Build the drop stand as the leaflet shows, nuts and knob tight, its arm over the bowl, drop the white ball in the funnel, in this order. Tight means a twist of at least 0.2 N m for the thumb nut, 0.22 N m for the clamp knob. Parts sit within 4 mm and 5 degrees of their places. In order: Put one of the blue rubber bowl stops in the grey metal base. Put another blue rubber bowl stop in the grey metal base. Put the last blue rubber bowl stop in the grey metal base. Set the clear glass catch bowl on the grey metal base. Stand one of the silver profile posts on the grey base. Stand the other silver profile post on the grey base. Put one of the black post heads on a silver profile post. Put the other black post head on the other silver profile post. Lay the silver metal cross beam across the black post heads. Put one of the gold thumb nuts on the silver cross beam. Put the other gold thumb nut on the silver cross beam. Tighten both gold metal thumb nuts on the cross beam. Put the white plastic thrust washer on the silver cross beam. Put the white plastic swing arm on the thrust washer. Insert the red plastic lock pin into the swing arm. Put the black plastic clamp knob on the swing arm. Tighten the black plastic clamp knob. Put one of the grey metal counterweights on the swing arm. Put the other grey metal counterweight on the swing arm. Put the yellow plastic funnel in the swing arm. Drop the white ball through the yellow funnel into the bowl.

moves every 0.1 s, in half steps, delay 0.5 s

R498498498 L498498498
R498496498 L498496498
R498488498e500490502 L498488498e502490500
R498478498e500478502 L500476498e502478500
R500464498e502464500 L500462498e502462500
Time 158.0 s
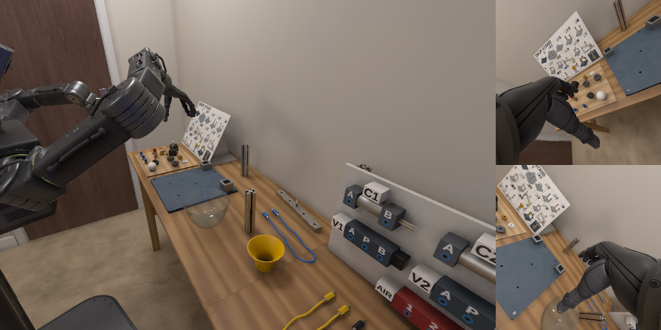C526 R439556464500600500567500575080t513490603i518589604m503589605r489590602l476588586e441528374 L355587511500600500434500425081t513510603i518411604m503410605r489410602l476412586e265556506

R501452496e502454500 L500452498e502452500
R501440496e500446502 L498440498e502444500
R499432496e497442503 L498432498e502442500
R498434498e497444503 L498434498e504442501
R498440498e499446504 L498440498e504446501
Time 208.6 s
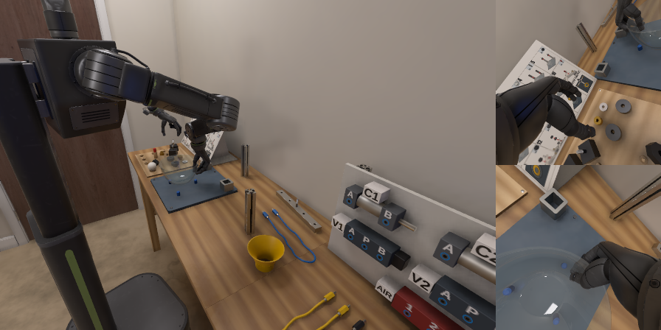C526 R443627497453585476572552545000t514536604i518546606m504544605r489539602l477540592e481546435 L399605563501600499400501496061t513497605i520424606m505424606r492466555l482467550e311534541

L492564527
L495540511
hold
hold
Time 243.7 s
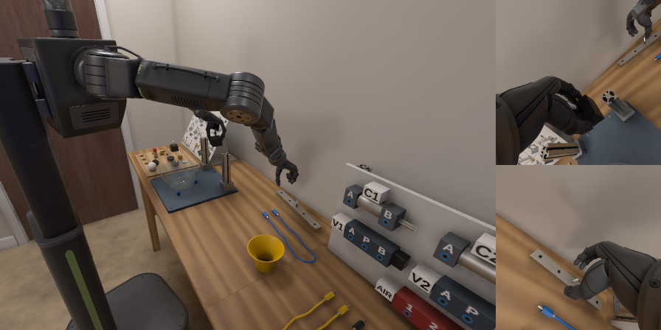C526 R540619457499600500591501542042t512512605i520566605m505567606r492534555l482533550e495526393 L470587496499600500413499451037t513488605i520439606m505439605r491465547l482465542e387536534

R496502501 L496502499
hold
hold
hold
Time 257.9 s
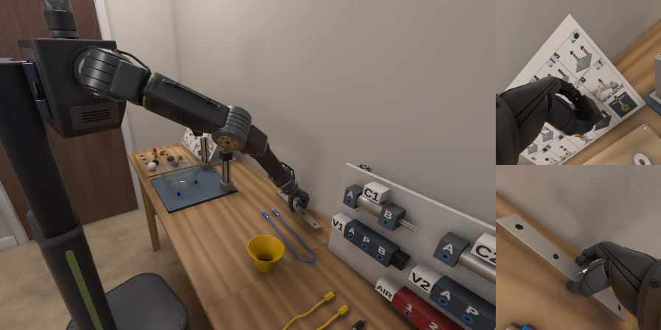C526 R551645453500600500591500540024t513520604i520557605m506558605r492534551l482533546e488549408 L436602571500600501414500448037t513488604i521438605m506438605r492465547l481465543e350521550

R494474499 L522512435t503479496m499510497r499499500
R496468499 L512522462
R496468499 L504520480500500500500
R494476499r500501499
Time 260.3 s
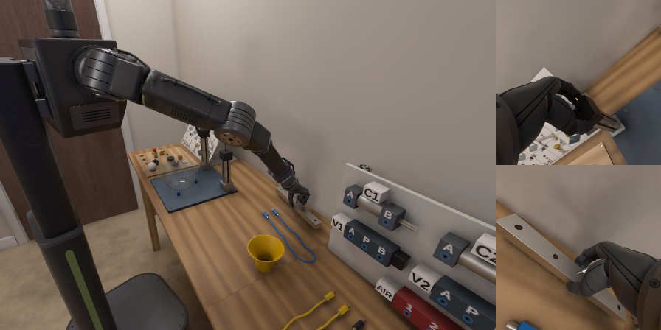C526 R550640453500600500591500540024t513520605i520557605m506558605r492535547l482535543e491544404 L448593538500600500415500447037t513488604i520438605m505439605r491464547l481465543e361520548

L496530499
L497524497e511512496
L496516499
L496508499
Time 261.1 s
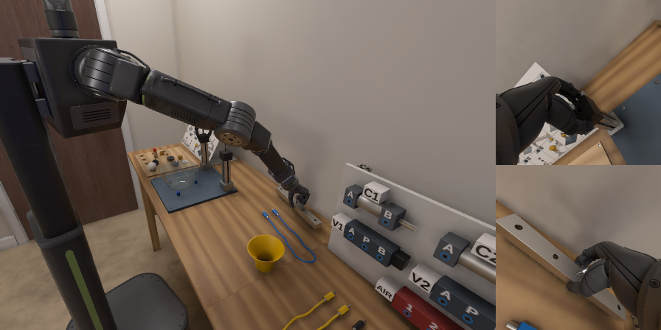C526 R550640453500600500591500540024t513520605i520557605m506558605r492535547l482535543e491544404 L447600539500600501414500449037t513488604i520438605m505439605r491464547l481465543e361524548

R478476526 Lt500495500i500502500m500503500
R464460552500498500500 L496496501t500501500i500499500m500499500
R451448575500496500500t503522493m499488496r500501500 L494486501500498500500t500501500i500499500
R438434597 L486462507500494500500t500501500i500498500m500498500
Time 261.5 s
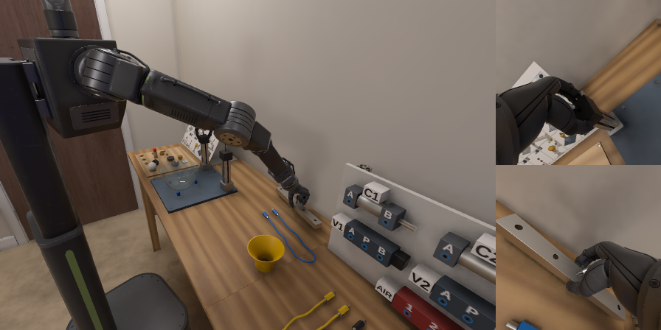C526 R550640453500600500591500540024t513520605i520557605m506558605r492535547l482535543e491544404 L447601539500600501414501449037t513488604i520438605m505439605r491464547l481465543e362524548

R429424607500494500500 L474438515500486500500t500502500i500498500m500498500
R423420608e508462539 L455432527500476500500t500505500i500493500m500493500r500501501l500500501
R418420603502494500500e507462544 L437448535498466500500i500492500m500492500e450470512
R412420595 L424492547498458500500t499503500m500493500r500501505l501502504e449492507
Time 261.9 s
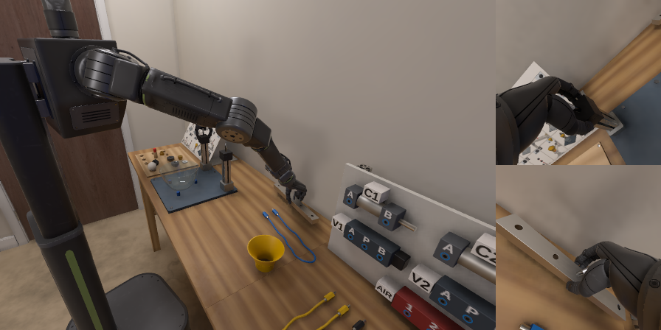C526 R548638456500600500591500540024t513520605i520557605m506558605r492535547l482535543e491542404 L447601539500600501414501449039t513489605i521437605m505438605r491464547l481465543e362524548

R407418588500494502500 L419538554498456500500r500501504l501502505
R400420581500494502500 L418574558500454500500t499500500i499499500
R395420577 L420592558500454500500r501501503
R393420575500494500500e496466548 L420600558500454500500l500500501
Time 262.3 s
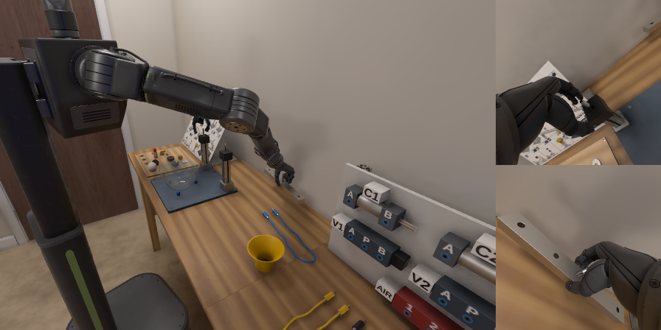C526 R536626475500600500590500543024t514520605i520557605m506557606r492536547l482535543e493537407 L443592542500600501419501442048t513493605i521432606m505432605r491465547l481465543e358520549

R394416573 L418604558500454500500r500501502l500500501
R393416567500494500500 L414608557502454500500r500500502l500500501e479550491
R391418560 L414610557502454500500l500500501e486552489
R385420550500494502500 L421606552502458500500e492550488
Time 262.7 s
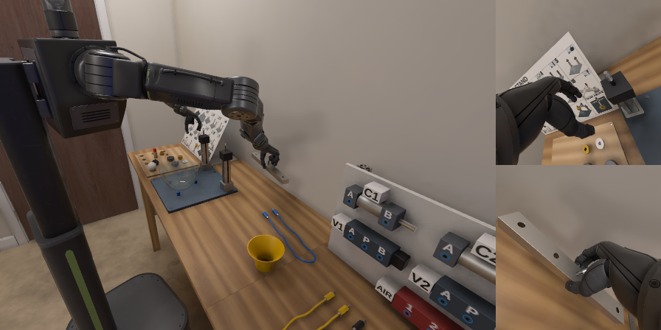C526 R524615488500600500589500545024t514520605i520557605m506557606r492536547l482535543e494530413 L433596549500600500433500426055t513495605i520428605m505427605r491466552l482467548e349521550

R378422541t500522493m499489496e484464554 L431600544502464500500l501500501e499552485
R374422534500494502500e478444561 L450578530502474500500e503540488
R375422528e471418567 L469552518502484500500
R378430524500494500500e459402577 L486526507
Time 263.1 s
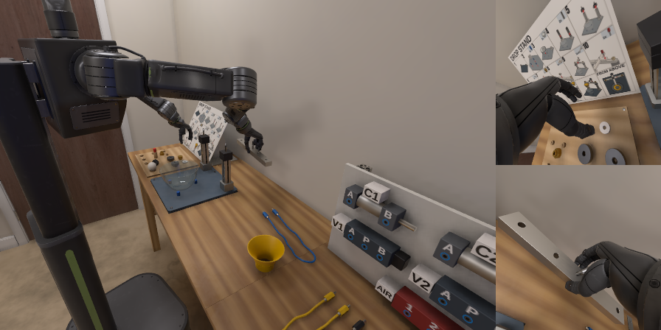C526 R505600501501600500588499548024t514520605i520557605m506557606r492536547l482535543e493525420 L418615560500600500457500410055t512495605i520428605m505427605r492467555l482467549e344530549

R385444522e448402579
R401472521500496500500e447434574 L498502498500498500500
R422498518e456470560
R448516513500498502500
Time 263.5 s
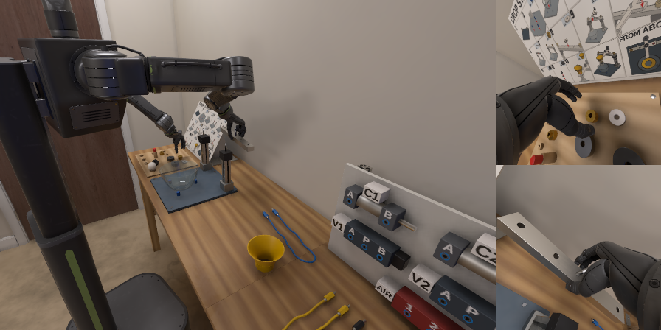C526 R485588509500600501586500550024t514520605i520557605m505557606r492536547l482535543e491519428 L407631568500600500476500403055t512495605i520428605m505427605r492467555l482467550e342538547

R472520506
R487514501
hold
hold
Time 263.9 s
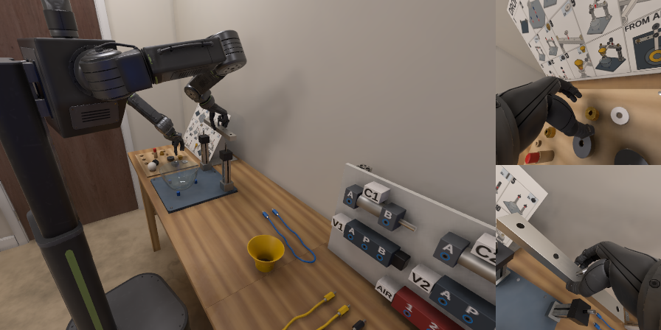C526 R467580513501600501585499553024t513520605i520557605m505557606r492536547l482535543e484504440 L406634568500600500478500403055t512495605i520428605m505427605r492467555l483467550e343540546

hold
hold
hold
R503496495
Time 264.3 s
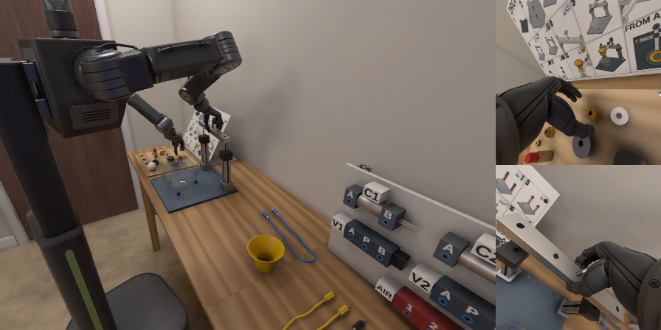C526 R462584514500600500585500553024t513520605i520557605m505557606r492536547l482535543e480504445 L406634568500600500478500402055t512495605i520428605m505427605r492467555l483467550e343540546

R505496495 L503496497
hold
hold
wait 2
R499500496498498498500
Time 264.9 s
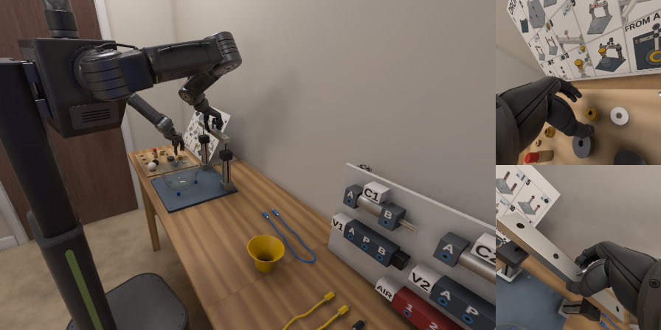C526 R462584514500600500585500553024t513520605i520557605m505557606r492536547l482535543e480504446 L406634568500600500478500402055t512495605i520428605m505427605r492467555l483467550e343540546

R499504496497496495500
R499508496
R499510496497496497500
R499510496
R499510496
R498508498
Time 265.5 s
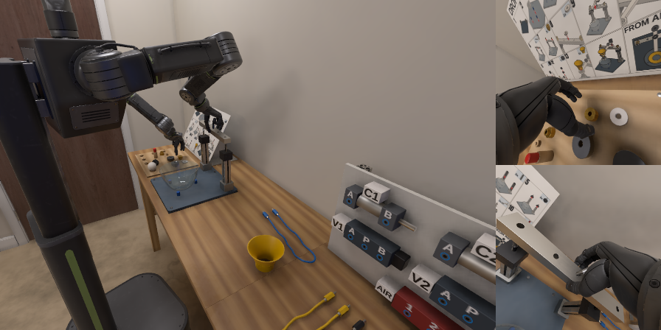C526 R463584514500600500585500553024t513520605i520557605m505557606r492536547l482535543e480505445 L407633568500600500478500402055t512495605i520428605m505427605r492467555l483467550e343540546

R498506498
R498504498
R499502496
hold
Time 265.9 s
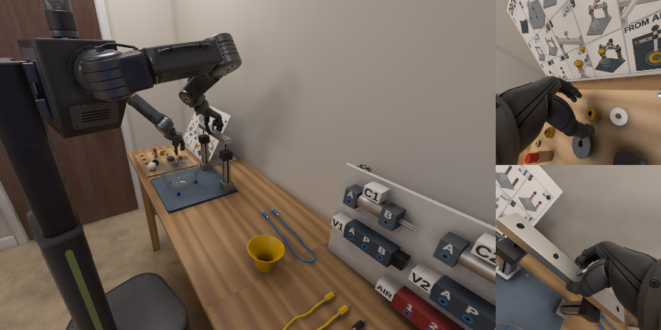C526 R463586514502600498583499555024t513520605i520557605m505557606r492536547l482535543e480506446 L407633568500600500478500402055t512495605i520428605m505427605r492467555l483467550e343540546

hold
hold
R499502496
R499508496
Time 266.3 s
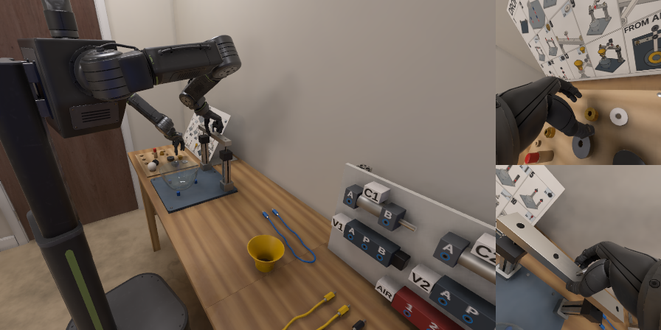C526 R463588514502600498583500555024t513520605i520557605m505557606r492536547l482535543e480507447 L407633568500600500478500402055t512495605i520428605m505427605r492467555l483467550e343540546

R499518496
R499526496
R501530496
R501528496
R501522496
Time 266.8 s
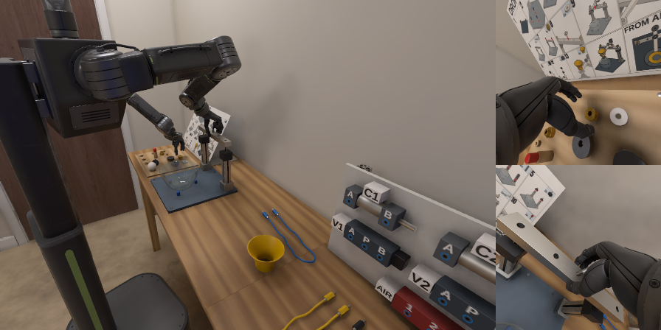C526 R463588514502600498583500555024t513520605i520557605m505557606r492536547l482535543e480507447 L407633568500600500478500402055t512495605i520428605m505427605r492467555l483467550e343540546

R499514496e497508505
Re494500507
hold
hold
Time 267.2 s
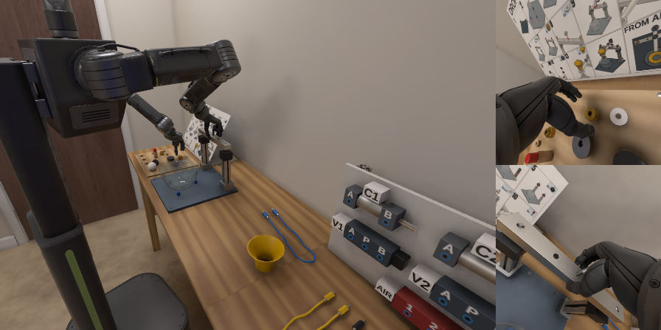C526 R463593514502600498583500555024t513520605i520557605m505557606r492536547l482535543e480510447 L407633568500600500478500402055t512495605i520428605m505427605r492467555l483467550e343540546

Rt500522493
hold
hold
L499506496t500497500i500503500m500503500
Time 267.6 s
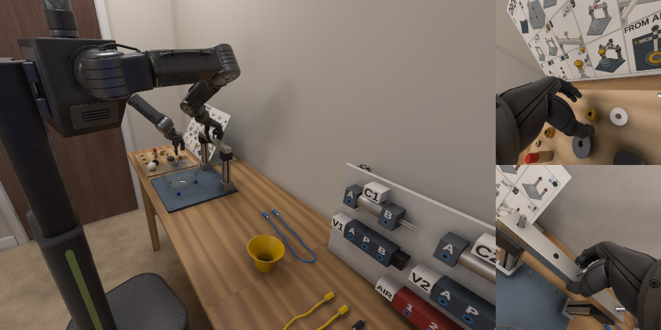C526 R463596514502600498583499555024t513520605i520557605m505557606r492536547l482535543e479512448 L407633568500600500478500402055t512495605i520428605m505427605r492467555l483467550e344540546

L499514494t500495500i500504500m500505500
L499528494i500504500m500505500
L501536496t500495500i500505500m500505500
L500534498t500496500i500504500m500504500
L502524498t500498500i500501500m500501500
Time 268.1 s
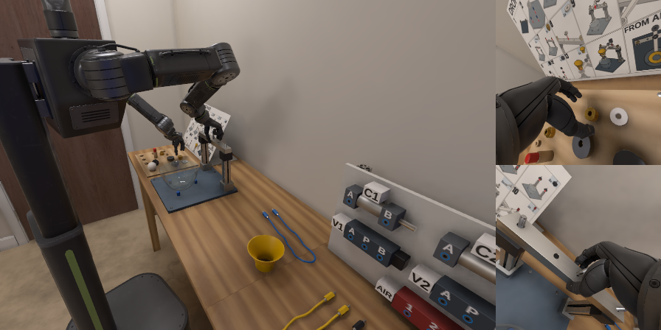C526 R463596514502600498583499555024t513520605i520557605m505557606r492536547l482535543e479512448 L407633568500600500478500402055t512494605i520428605m505427605r492467555l483467550e343540546

L501512496t500493499i500503499m500504499r500499499l500500499
Lt500499500i500501500m500501500r499500500l499500500
L499500496t500495500i500504500m500503500l500500499
Lt500502500i501500500m500499500r500500501l500500501
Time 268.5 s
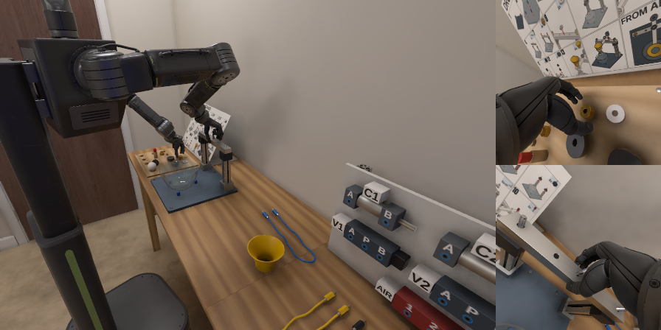C526 R463596514502600498583499555024t513520605i520557605m505557606r492536547l482535543e479512448 L407638568500600500478500402043t513489605i520433606m505434605r492467555l483467550e345543545

Li500499500m500499500
L500498498
Lt500495500i500505500m500505500
Lt500495500i500505500m500505500
